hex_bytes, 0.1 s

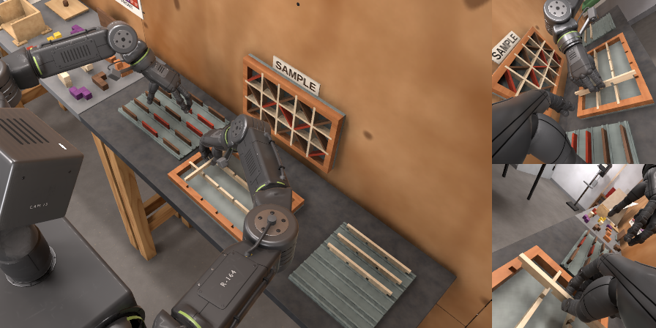R -83 940 778, -9 100 2, -74 -8 67, 1, tips 13 33 104, 19 48 104, 3 47 102, -9 33 55, -17 33 50. L -191 852 887, 0 100 0, -97 0 26, 81, tips 13 11 103, 20 -89 104, 6 -90 105, -8 -33 56, -18 -33 50. Base. Camera 995, 0 78 63, 100 0 0

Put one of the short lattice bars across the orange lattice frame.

7FD7FD80E7C27CD7FDFFF800800800800800800800800800800800800800800800800800800800800800000800800800800800800800800800800800800800800800800800800
